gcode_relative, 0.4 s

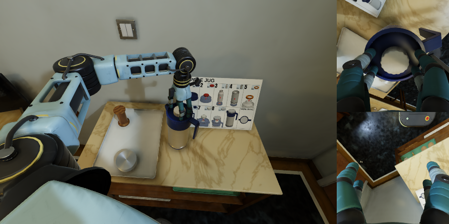R 366 -302 419, 0 0 -100, 0 100 0, 112, tips 19 -66 131, 19 66 131, -19 66 131, -19 -66 131. L 506 250 276, -1 0 -100, -45 -89 0, 68, tips 17 46 137, 19 -38 138, -19 -38 138, -19 45 137. Base. Head 34 48. Camera 120 45 738, 55 37 -74, 56 -83 0

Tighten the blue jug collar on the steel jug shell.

T1 G91 G1 X0.1 Y-0.3 Z-0.1
T2 G91 G1 X31.6 Y-17.1 Z-3.7 A0.0 B0.0 C0.0 S111.7
